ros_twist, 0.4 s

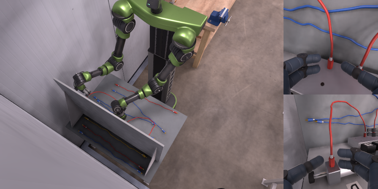R 544 -341 1121, 5 26 -96, -4 97 26, 25, tips 0 -21 130, 12 20 131, -12 20 130. L 550 -42 934, 17 -26 -95, -3 96 -27, 36, tips 0 27 130, 12 -26 130, -12 -26 131. Base. Camera 900 476 2692, -34 -25 -91, -54 84 -3

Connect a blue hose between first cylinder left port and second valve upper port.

right_twist: {linear: {x: -0.089, y: -0.027, z: -0.026}, angular: {x: -0.03, y: -0.07, z: -0.51}}
right_gripper: {position: 0.025}
right_thumb: {thumb_x: 0.000, thumb_y: 0.000, thumb_z: 0.000}
right_index: {index_x: 0.000, index_y: 0.000, index_z: 0.000}
right_middle: {middle_x: 0.000, middle_y: 0.000, middle_z: 0.000}
left_twist: {linear: {x: -0.100, y: 0.050, z: 0.113}, angular: {x: -0.34, y: -0.14, z: 0.56}}
left_gripper: {position: 0.036}
left_thumb: {thumb_x: 0.000, thumb_y: 0.000, thumb_z: 0.000}
left_index: {index_x: 0.000, index_y: 0.000, index_z: 0.000}
left_middle: {middle_x: 0.000, middle_y: 0.000, middle_z: 0.000}
cmd_vel: {linear: {x: 0.000, y: 0.000}, angular: {z: 0.000}}
